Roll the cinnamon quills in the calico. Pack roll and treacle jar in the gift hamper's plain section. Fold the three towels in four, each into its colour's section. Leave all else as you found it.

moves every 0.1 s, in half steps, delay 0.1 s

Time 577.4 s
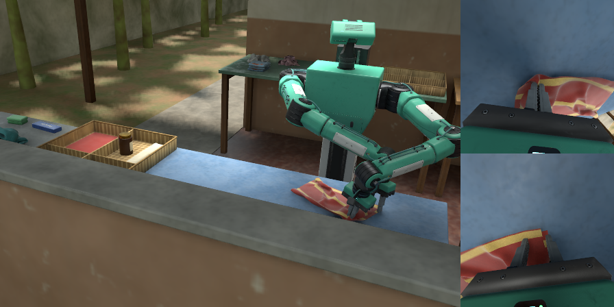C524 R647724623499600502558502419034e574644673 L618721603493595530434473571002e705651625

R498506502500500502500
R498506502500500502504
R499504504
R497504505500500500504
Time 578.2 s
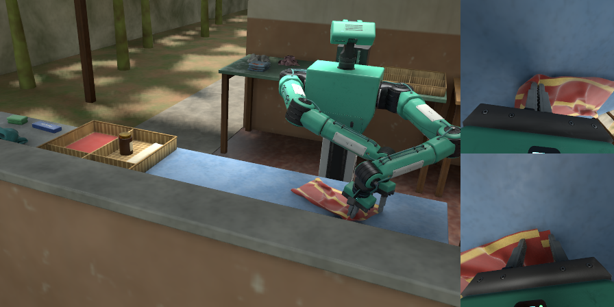C524 R646724624499600502558502419045e573643673 L618721603493595530434473571002e705651625

R495504505
hold
R497504505
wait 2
R498496502500500500500
R497492505
R497488505
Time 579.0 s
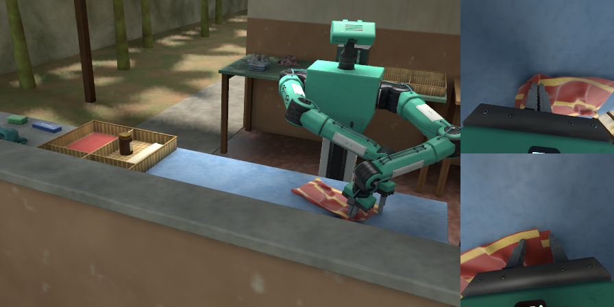C524 R646724624499600502558502419045e573643673 L618721603493595530434473571002e705651625

R498486502
R502490500
R505494497500500502500
R509498494
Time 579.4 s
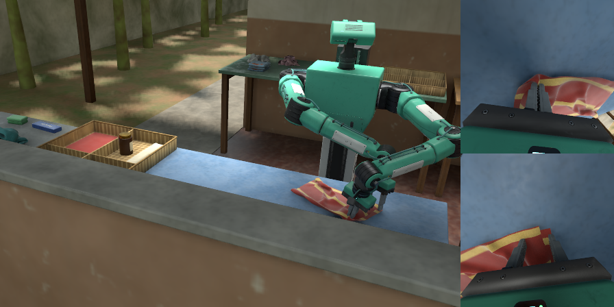C524 R646722623498600502558503419045e574642673 L618721603493595530434473571002e705651625

R509500494
R504500499502500500500
hold
hold
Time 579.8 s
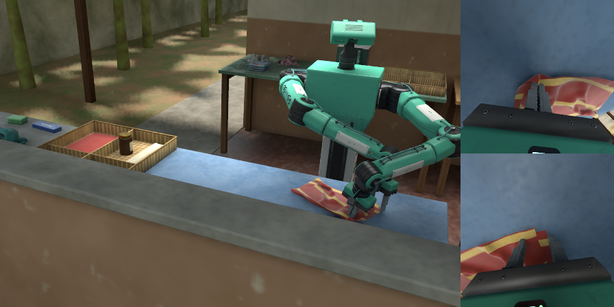C524 R648722622498600503558504419045e576643673 L618721603493595530434473571002e705651625

hold
R500500502498500500500
R500504500
R500506500
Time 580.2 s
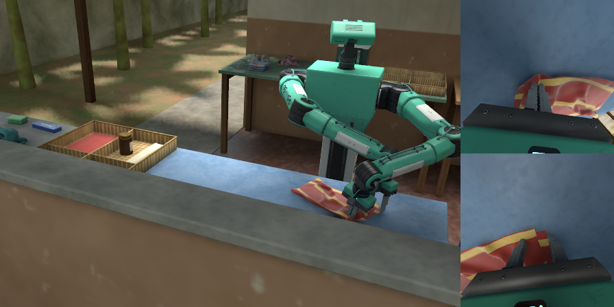C524 R648723622498600503558504419045e576643673 L618721603493595530434473571002e705651625

R500506498
R500502500498500498500
hold
hold
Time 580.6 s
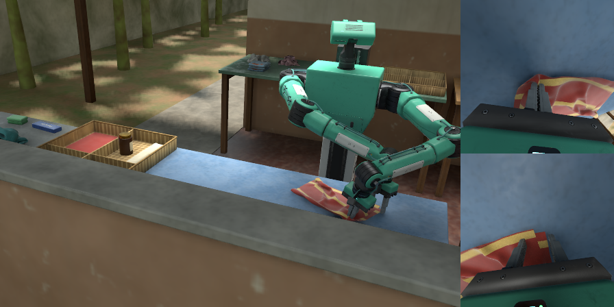C524 R648724622498600502558503419045e576644673 L618721603493595530434473571002e705651625

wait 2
R500502502
R498504502
R498506502
R498508502
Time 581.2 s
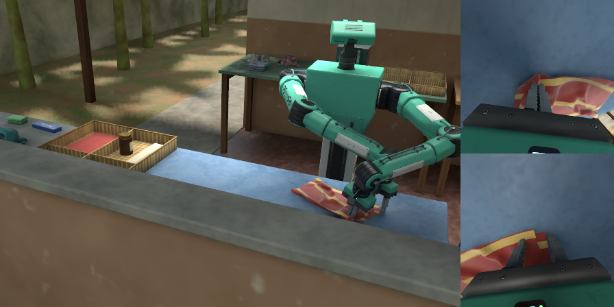C524 R648724622498600502558503419045e576644673 L618721603493595530434473571002e705651625

hold
R498506502500500500497
R499506504
R497506505500500500495
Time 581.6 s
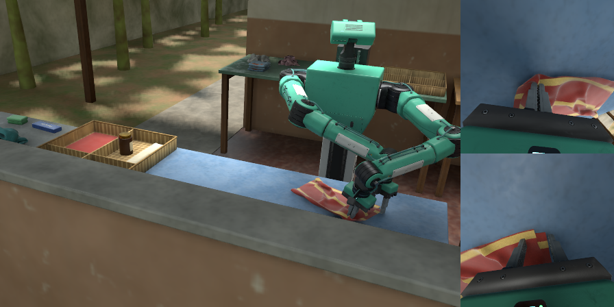C524 R648724622498600503558503419042e577645673 L618721603493595530434473571002e705651625

R497506505
R497506505500500500497
R495506507
R495506507498500500497
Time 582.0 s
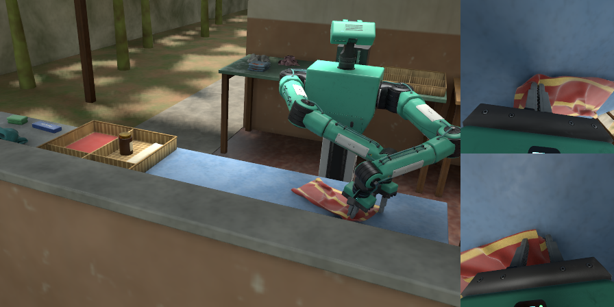C524 R648724622498600503558504419034e576645673 L618721603493595530434473571002e705651625

hold
R495506505500500500497
R495506507
R495506507
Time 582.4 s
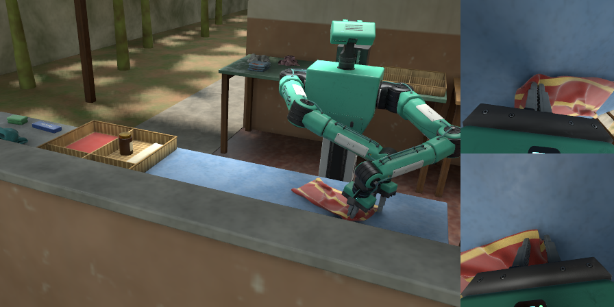C524 R647724623498600503558504419028e575644673 L618721603493595530434473571002e705651625

hold
hold
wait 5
R497508505502500502496
hold
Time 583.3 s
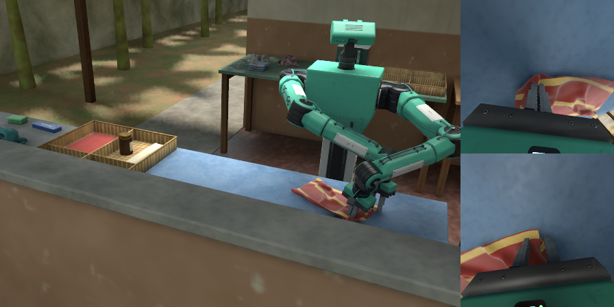C524 R647724623497600503558504419028e575645673 L618721603493595530434473571002e705651625

R495506507500500500496
R495506507
R495506507500500500496
R495506507500500502500
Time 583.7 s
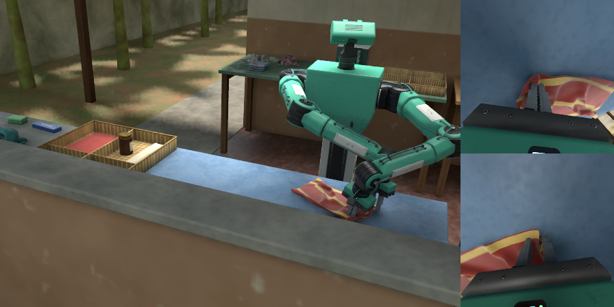C524 R646724624497600504558505419017e574644673 L618721603493595530434473571002e705651625

R495506507500500502496
R495506507
R497506507
hold
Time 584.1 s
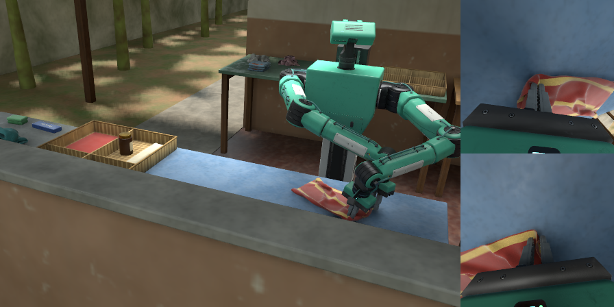C524 R646724624496600505558506419013e574644673 L618721603493595530434473571002e705651625

hold
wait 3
R497506505500500500497
R495506507
R497508507500500500497
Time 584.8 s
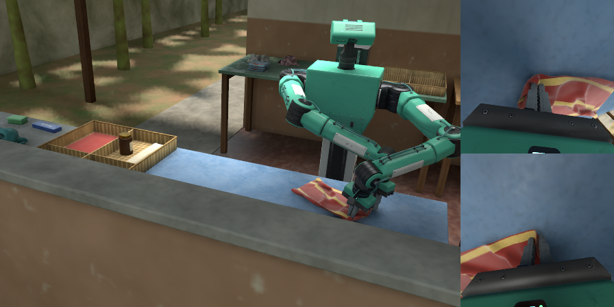C524 R646724625497600504558506419009e574644673 L618721603493595530434473571002e705651625

R497506507
R495506507
hold
R495506507500500500497
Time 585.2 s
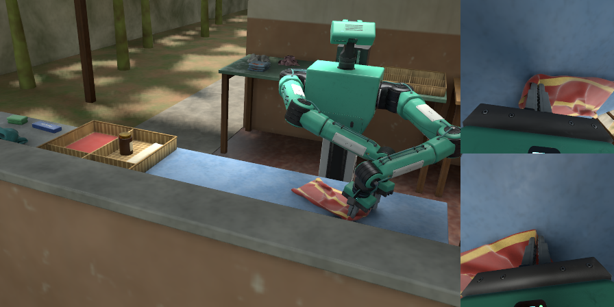C524 R645724625497600504558506419006e573644673 L618721603493595530434473571002e705651625

hold
hold
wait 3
R497500505 L498496502498500500500
R497492507500500500500 L498494502496500499500
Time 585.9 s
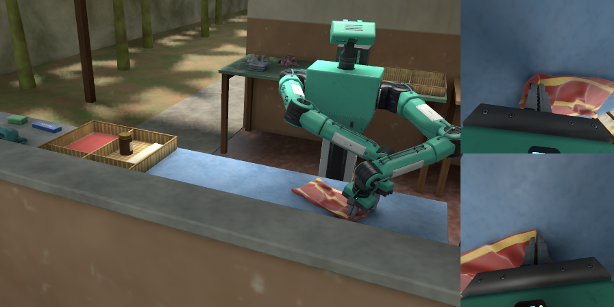C524 R645724626497600504558505419003e572644673 L618721603493595530434473571002e705651625

R499486506498500498500 L498492502496498499500
R499480506 L497490503496498501500
R499480506498500498500 L497490503496500501500
R499482506498500498500 L497492505496500499500
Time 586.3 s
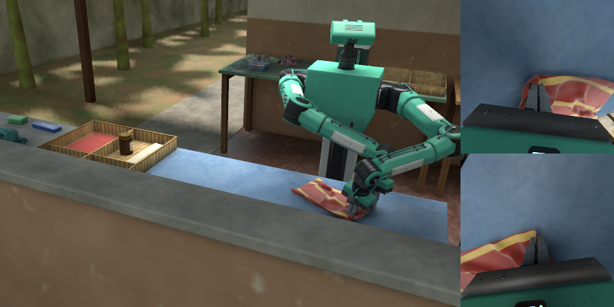C524 R645721626497600503558504419003e570642673 L617720603493596527434475571002e706650625

R499482506498500498500 L497494505496498499500
R501482506497500497500 L497492503496498499500
R501482506 L497492503496500501500
R499482506498502498500 L497492503496500501500
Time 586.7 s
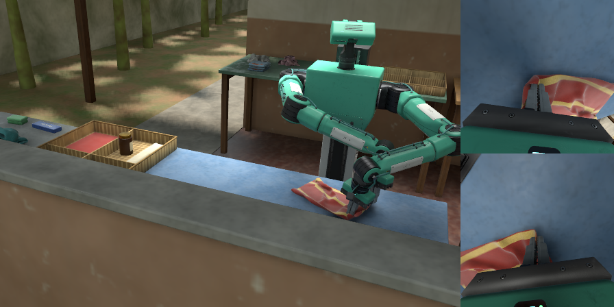C524 R645718627499600501558502419003e568639673 L617718604493597524433478571002e706649625

L498494502496500501500
R501496504
R501498504
hold
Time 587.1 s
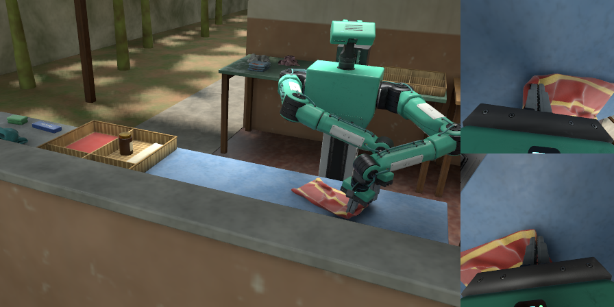C524 R645716627499600500558501418003e568639674 L617718604493597522433479571002e707649625

R499496504500498500500 L497498503498500498500
R497490505498490500500 L495492505494496493500
R493484506495484503500 L495486507490494490500
R490480508493480506500 L495484507487494486500
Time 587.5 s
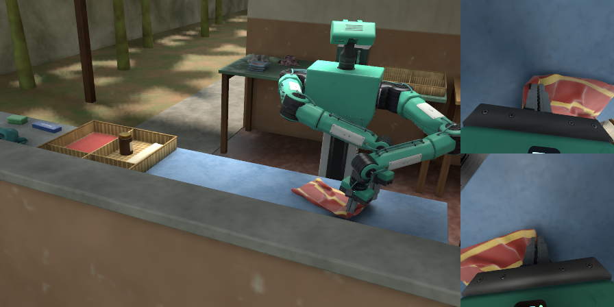C524 R644715628498600498563500422003e567637674 L616716604496598518430485570002e705647625

R490480508493480506500e498476500 L496486509487492486500
R491480508493480506500 L494488510487492486500
R491480506495480505500 L494486510487492486500
R488478513497486503500 L493482514492494491500
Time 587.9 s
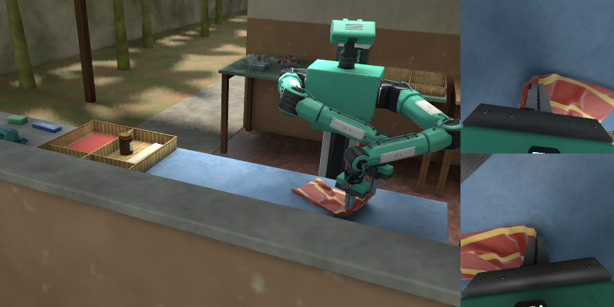C524 R643711629494600493574500433003e566632674 L615714606506599508425499567002e701643624

R483472518500494500500 L489474517
R480468523 L487470517498498500500
R480468523502498500500 L487472517498496500500
R482470522502496500500 L487474517
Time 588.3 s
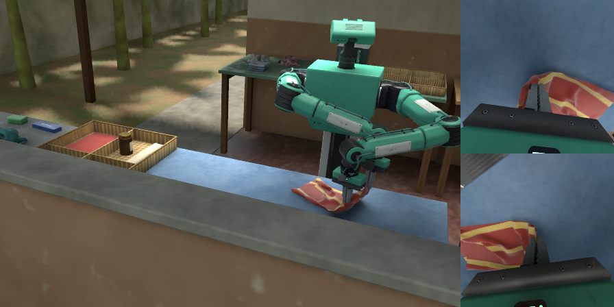C524 R639704633495600493576500435003e560628675 L613708609506600507424500565002e700640624

R481474518 L487476515500498500500
R488484513500498500500 L490484510
L497492505
hold
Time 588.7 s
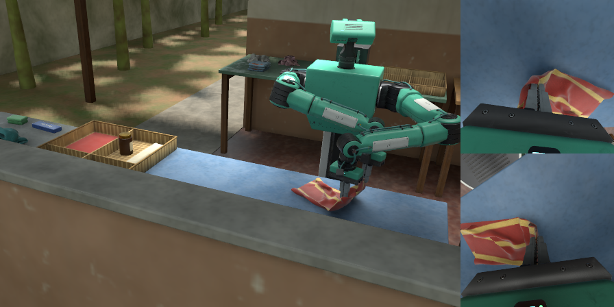C524 R636701635495600493577500437003e557626676 L611705611506600507423500564002e699639624

hold
R498498502
hold
hold
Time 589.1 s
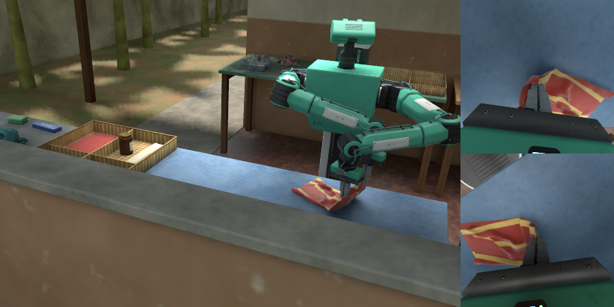C524 R636701635495600493577500437003e557626676 L611705611506600507423500564002e699639624

hold
R490476512500498498500 L492476510498498500500e492484500
R482456522 L486456519
R477448527 L481446525498498500500
R479450525502498500500e476470513 L481450525
